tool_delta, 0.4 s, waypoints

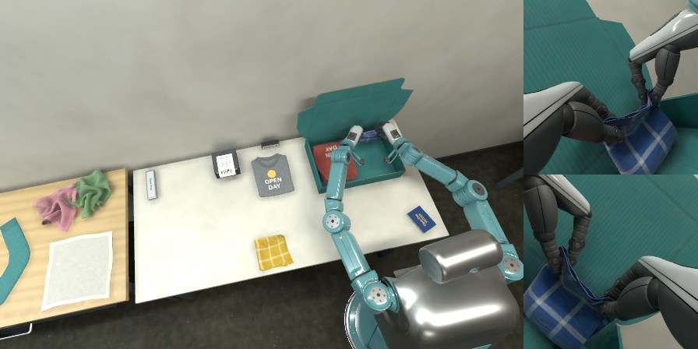R 489 1234 795, -21 79 57, -24 -61 76, 0, tips 14 38 126, 21 51 126, 5 51 126. L 400 1234 781, 42 77 49, -25 61 -75, 0, tips 15 -38 127, 22 -51 126, 4 -51 127. Base. Camera 1344, -5 90 42, 100 5 0

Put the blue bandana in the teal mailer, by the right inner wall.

R504444504515499501500t502519494i499489496m500494497 L520554511485500496500t501479494i499511495m501507496 B500500500
